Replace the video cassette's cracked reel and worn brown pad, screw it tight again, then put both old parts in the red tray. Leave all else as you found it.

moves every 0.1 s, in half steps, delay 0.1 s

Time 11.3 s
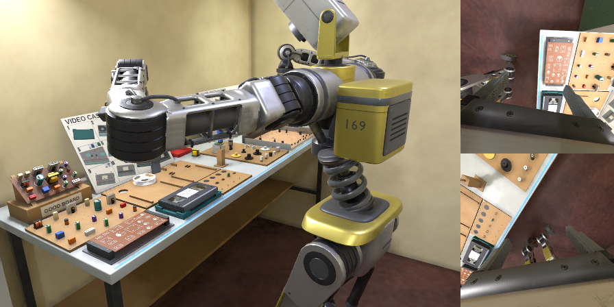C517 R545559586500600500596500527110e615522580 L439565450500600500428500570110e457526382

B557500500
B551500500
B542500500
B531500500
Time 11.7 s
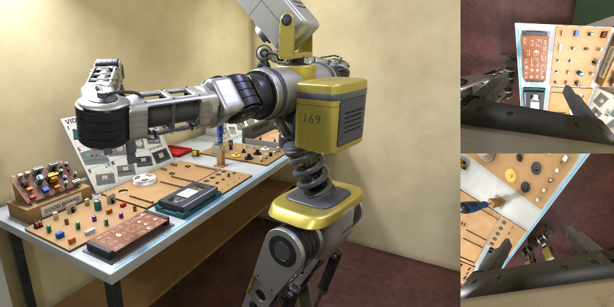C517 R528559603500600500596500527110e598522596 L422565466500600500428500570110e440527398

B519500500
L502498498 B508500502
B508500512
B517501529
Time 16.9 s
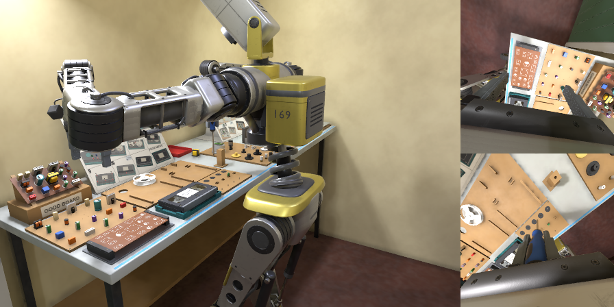C517 R479572571500600501590499543025e533526617 L409565456500600500416500554110e440527393

R480504401
R482506403498502500500e409494467
R483508405500504502500
R481506405
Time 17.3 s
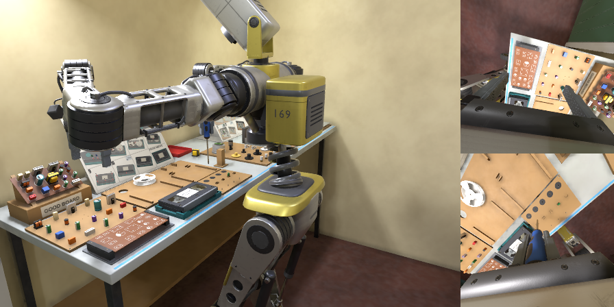C517 R475573549500600501591500541025e512525610 L409565456500600500416500554110e441526393

R480506401498502500500
R478506399
R480508401500502500500
R483506405
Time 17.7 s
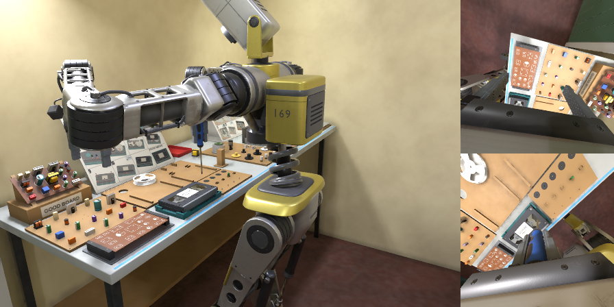C517 R470575527500600501592499539025e493525595 L409565456500600500416500554110e441526393

R490506420498502502500
R493508439
R497508455498502500500
R498506469
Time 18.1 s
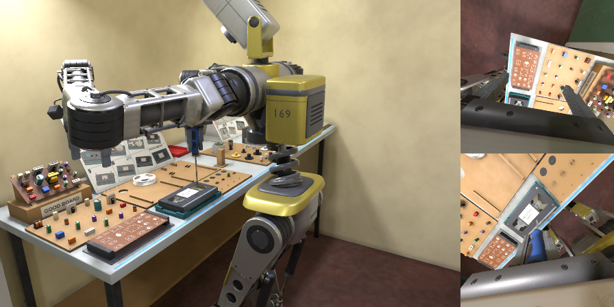C517 R469577512500600500593500538025e484526582 L409565456500600500416500554110e441526393

R498502484
hold
hold
R502508500
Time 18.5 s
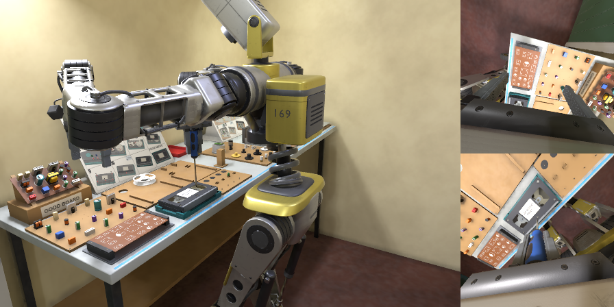C517 R468577510500600500593500538025e482526581 L409565456500600500416500554110e441526393

R502518498
R502520498
R502520498
R500520498
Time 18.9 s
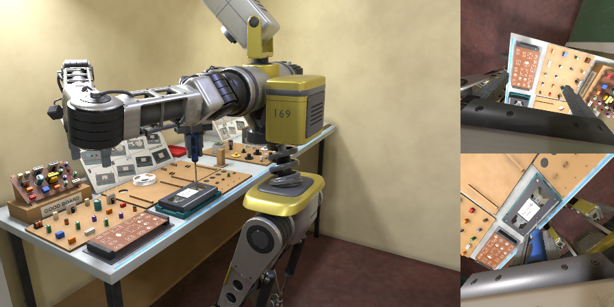C517 R469581509500600500593500538025e482528580 L409565456500600500416500554110e441526393

R500520500
R500518500
R500516500
R500512500
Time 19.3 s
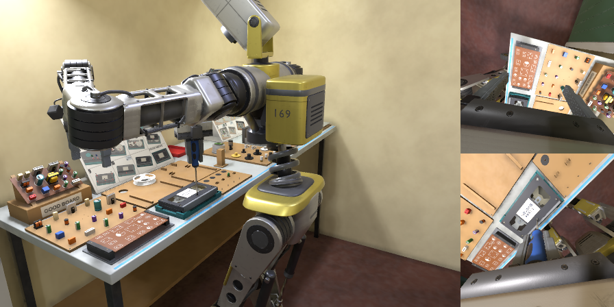C517 R469585509500600500593500538025e482530580 L409565456500600500416500554110e441526393

R500512500500492500500
R500514500500450500500
R500514500500406500500
R500512500500386500500
